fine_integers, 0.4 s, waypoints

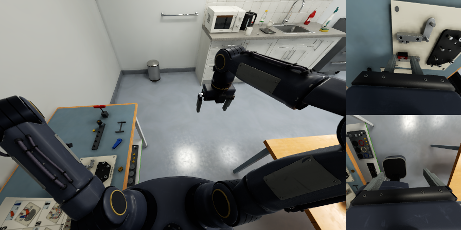R 394 -206 370, 0 0 -100, 0 -100 0, 110. L 246 516 54, -27 0 -96, 0 -100 0, 38. Base. Camera 48 -5 773, 62 -5 -78, -8 -100 0
39411,-20636,37032,31409,-16,-26,11000,24592,51565,5383,31121,52,-4252,3844,0,0,0

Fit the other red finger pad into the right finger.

39421,-20645,37029,31407,-15,-18,11000,25404,50783,7185,31107,72,-4263,3845,-2,1,0
